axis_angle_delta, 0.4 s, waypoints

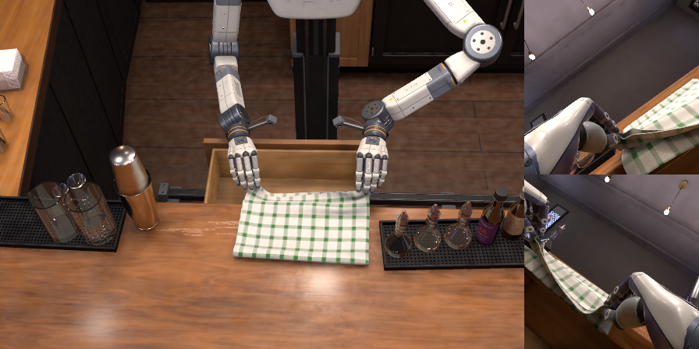R 602 -147 1063, 80 22 -56, 54 15 83, 1, tips 15 38 125, 21 53 126, 4 54 126, -13 54 122, -28 53 110. L 639 127 1105, 82 -12 -56, -56 9 -83, 0, tips 14 -38 126, 20 -52 126, 2 -51 127, -13 -47 122, -27 -49 109. Base. Camera 1639 40 2453, -61 -10 -79, -7 100 -7

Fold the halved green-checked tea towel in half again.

right position: 0.4 -0.2 0.6; rotation: -0.24 0.96 -0.15 0.3; gripper: 0.0; thumb: 0.0 1.0 -0.2; index: -0.1 -0.8 -0.2; middle: 0.0 -0.5 -0.1; ring: 0.0 -0.7 0.0; little: 0.0 -0.4 0.0
left position: 0.0 0.2 0.0; rotation: -0.27 0.20 -0.94 0.5; thumb: 0.5 -3.7 -1.8; index: 0.0 1.9 -0.9; middle: 0.3 1.2 -0.7; ring: 0.0 0.0 0.0; little: 0.0 -0.1 0.1
base: 0.0 -0.1 0.0
